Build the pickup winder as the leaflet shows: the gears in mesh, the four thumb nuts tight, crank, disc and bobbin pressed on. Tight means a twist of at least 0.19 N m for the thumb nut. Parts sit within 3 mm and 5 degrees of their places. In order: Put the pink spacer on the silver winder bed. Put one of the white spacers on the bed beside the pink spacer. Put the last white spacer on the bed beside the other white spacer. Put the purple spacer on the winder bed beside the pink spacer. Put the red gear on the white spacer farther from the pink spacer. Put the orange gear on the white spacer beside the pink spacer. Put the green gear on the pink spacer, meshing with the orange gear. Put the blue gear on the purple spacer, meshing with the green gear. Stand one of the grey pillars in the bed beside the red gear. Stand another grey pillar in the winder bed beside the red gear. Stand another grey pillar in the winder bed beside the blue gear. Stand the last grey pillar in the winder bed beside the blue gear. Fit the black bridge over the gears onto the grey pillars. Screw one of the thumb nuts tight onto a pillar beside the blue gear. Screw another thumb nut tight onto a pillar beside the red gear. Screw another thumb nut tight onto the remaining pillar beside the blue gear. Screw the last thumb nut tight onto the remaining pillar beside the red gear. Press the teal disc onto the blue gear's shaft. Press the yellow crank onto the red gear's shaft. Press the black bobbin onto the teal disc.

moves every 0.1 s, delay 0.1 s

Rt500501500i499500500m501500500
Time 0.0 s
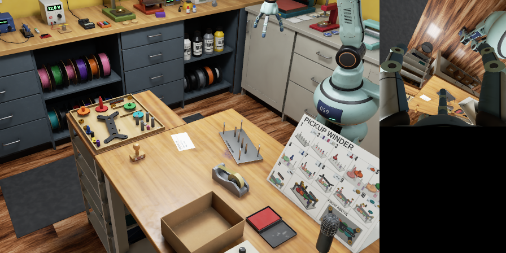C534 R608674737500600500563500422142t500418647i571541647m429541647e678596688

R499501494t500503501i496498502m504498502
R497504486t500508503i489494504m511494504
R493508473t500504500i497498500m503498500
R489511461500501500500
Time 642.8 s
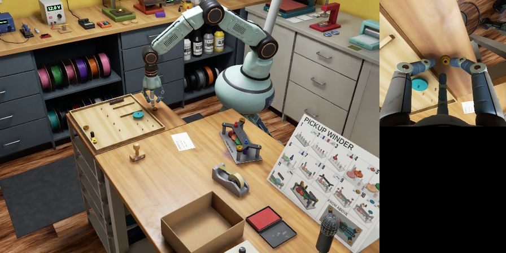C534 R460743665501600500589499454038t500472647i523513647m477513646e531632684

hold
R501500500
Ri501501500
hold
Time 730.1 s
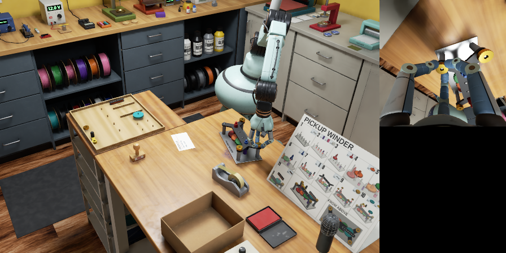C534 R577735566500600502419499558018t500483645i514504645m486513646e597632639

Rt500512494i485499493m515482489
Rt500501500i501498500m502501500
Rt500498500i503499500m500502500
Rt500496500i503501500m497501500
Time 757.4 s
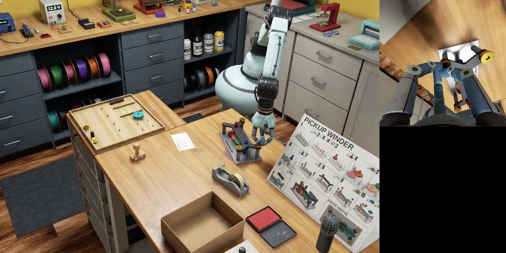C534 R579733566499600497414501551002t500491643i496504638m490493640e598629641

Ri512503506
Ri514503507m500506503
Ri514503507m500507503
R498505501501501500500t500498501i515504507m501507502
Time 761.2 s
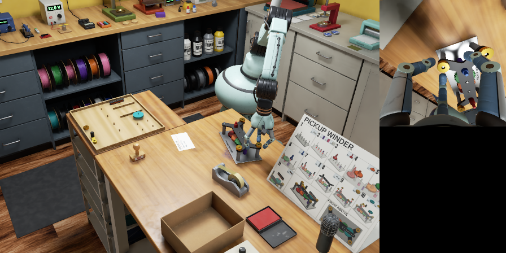C534 R578734566499600498419500559045t500475647i535521649m478512646e598629641

hold
hold
hold
hold
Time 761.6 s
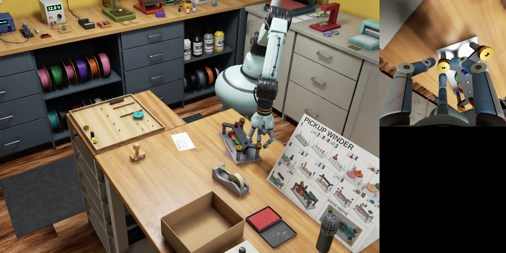C534 R578734566499600498419500559035t500475647i523513647m478512646e598629641

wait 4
R500502500
hold
hold
hold
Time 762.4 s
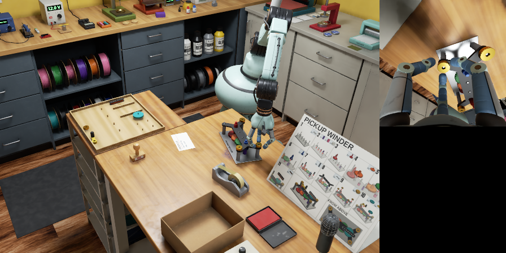C534 R578735566499600498419500559035t500475647i522513647m478512646e598629641

R500492500t500496500i503502500m497502501
R500485500t500494500i504503500m495503501
R500482500t500493499i506503499m494504500
R499484500500499500500i504502500
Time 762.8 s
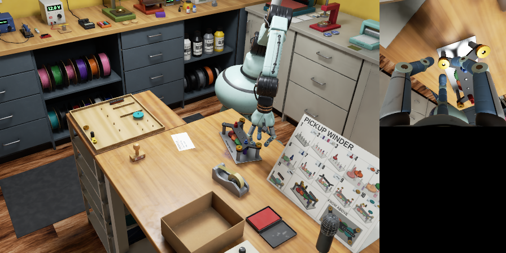C534 R578731566499600498419500559042t500470647i525515647m475514647e598628642

R494486498501494500500
R488488497501489500500t500499500
R485490497501488500500
R485490497501487500500
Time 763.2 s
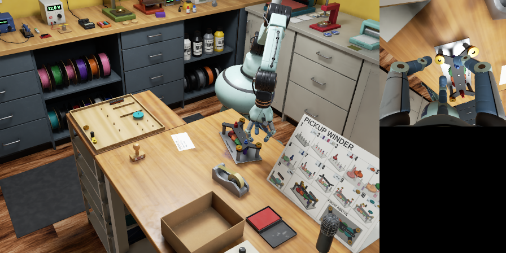C534 R574724565499600499412500547050t500467646i528516647m472517646e596627643

R486490497501487501500
R486491497500487501500
R489493498500490500500
R492495499500493500500
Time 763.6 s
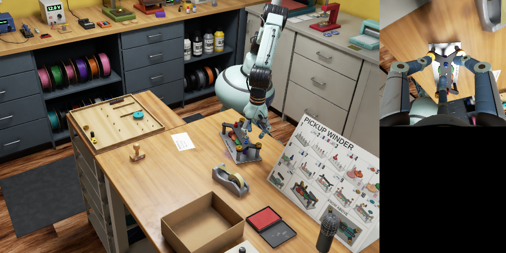C534 R568720564499600499405499531050t500467646i528516647m472517646e593627642

hold
hold
R500500499
hold
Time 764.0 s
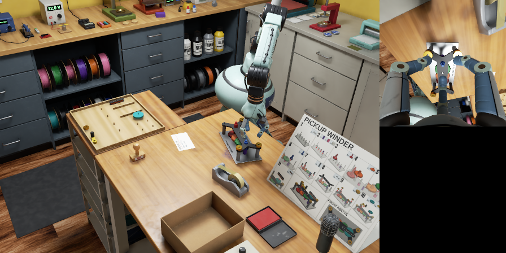C534 R567720564499600499404499528050t500467646i528516647m472517646e593627642

R500500500
R500500500500498500500t500504500i495497500m504498500
R500500500500490500500
R500500500501479500500t500504500i495497500m504498500
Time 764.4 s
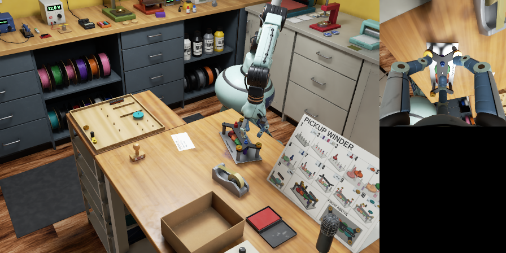C534 R567720564499600499402499522044t500470646i525514647m474515646e593627642

R500499500501466501500t500504500i495497500m504497500
R500500500500456501500t500504500i495497500
R500500500500452500500t500504500i495497499m504497500
R500500500501452500500t500504500i495497499m504498500
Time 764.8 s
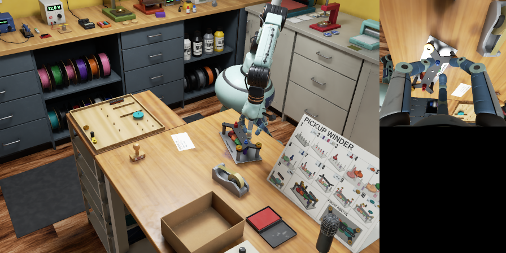C534 R567720564498600499404498471034t500474646i520512647m478513646e593627642

R500500500501451501500t500504500i495497500m504498500
R500500500501451501500t500504500m504498500
R500500500501451500500t500504500i496498500m504498500
R499500500501451500500t500504500i495498500m504498500
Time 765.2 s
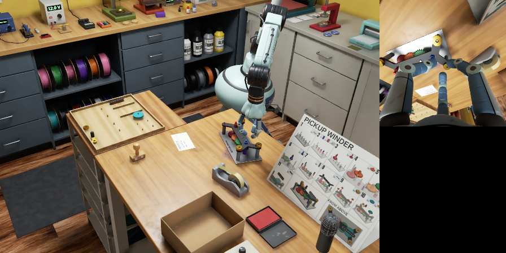C534 R567719564498600499448498414024t500479646i515509647m482510646e593627643

R499500500501450501500t500504500i495498500m504498500
R500500500501451501500t500504500i496497500m504497500
R501500500501452500500t500504500i495497500m504497500
R501500500501452500500t500504500i495497500m504497500
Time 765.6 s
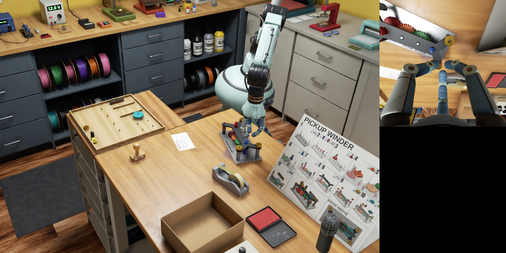C534 R567719564498600499520499402013t500484646i510506647m487508647e593627643

R500500500500451500500t500504500i495497500m504498500
R500499500500452501500t500504500i495497500m504498500
R500499500501461501500t500504500m505498500
R501500500501472500500t500505500m505497500
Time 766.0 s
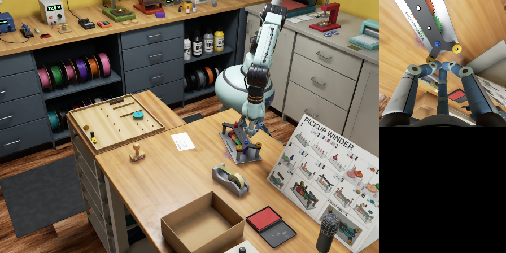C534 R567719564499600499582500443002t500489647i505503648m491505647e593627643

R500500500500485500500t500505500m505497499
Rt500505500m505497499
Rt500503498i496498497m505498497
Rt500506497i491495495m509495495
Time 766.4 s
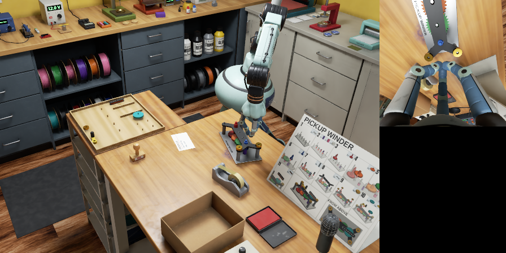C534 R567719564499600498589500454000t500492647i506503648m493504648e593627643

Rt500509495i487492492m513492492 B499501500
Rt500510495i486492491m514492492 B496503500
B491508500
B485515500
B478521500
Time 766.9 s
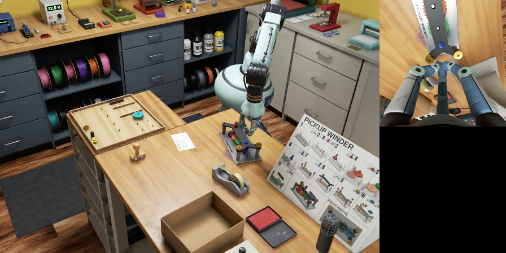C534 R566719566499600499589501454000t500492647i505503648m494503647e592627645

B473525500
B468529500
B465533500
B463535500
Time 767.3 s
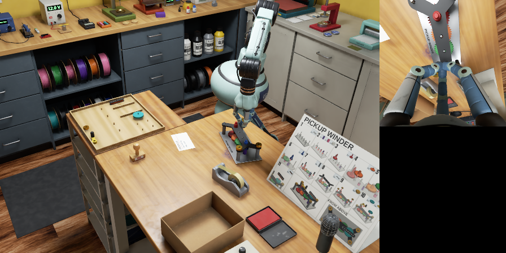C534 R561719583499600499589501454000t500492647i505503648m494503647e587627659

B463535500
B462535500
B464534500
B466532500
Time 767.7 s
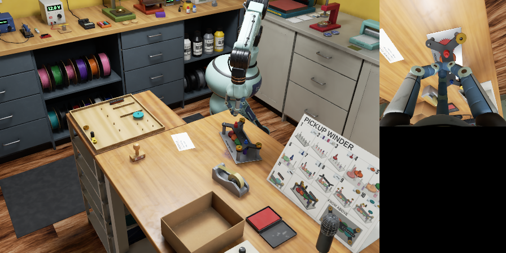C534 R553719607499600498589500454000t500492647i505503648m494503647e579627686

B469529500
B474524500
B479519500
B485514500
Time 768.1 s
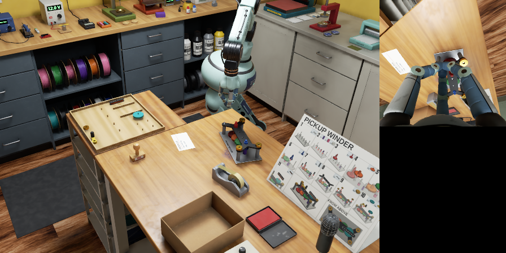C534 R548719622499600498589500454000t500492647i505503648m494503647e574627701

B491509500
B496503500
B494499500
B487496500
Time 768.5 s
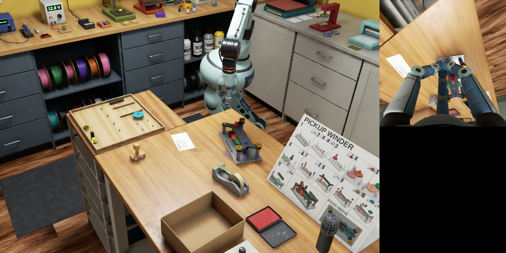C534 R548719625499600498589500454000t500492647i505503648m494503647e573627704

B478495500
B469494500
B461493501
B454491501
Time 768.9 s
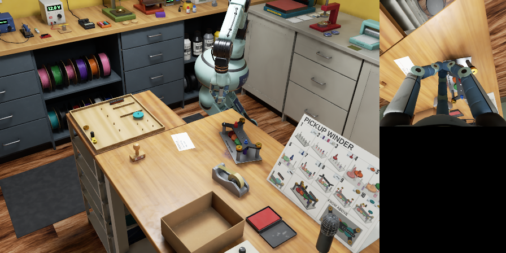C534 R535719629499600498589501454000t500492647i505503648m494503647e560627708

B448490500
B443489500
B439488500
B435487500
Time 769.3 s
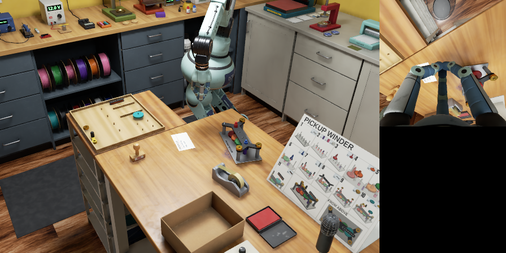C534 R512719636499600498589501454000t500492647i505503648m494503647e537627716

B433487500
B431487500
B431486500
B430486500
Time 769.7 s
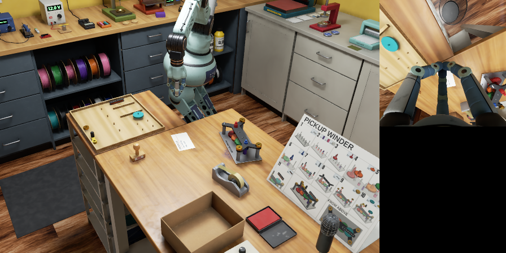C534 R483719646499600498589500454000t500492647i505503648m494503647e508627725

B432487500
B435487500
B438488500
B443489500
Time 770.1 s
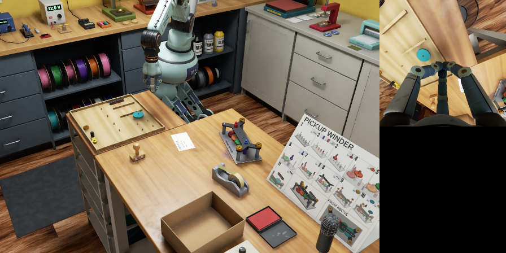C534 R458719654499600498589500454000t500492647i505503648m494503647e487627732

B448490500
B453490500
B460492500
B468494500
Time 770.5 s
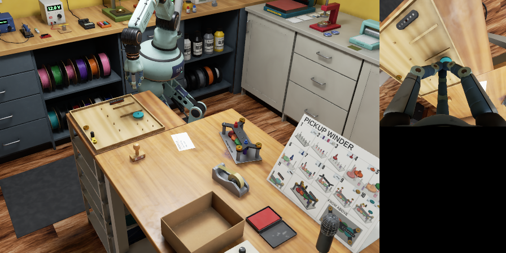C534 R436719661499600498589500454000t500492647i505503648m494503647e464627739

B475495500
B483496500
B491498500
B497498500
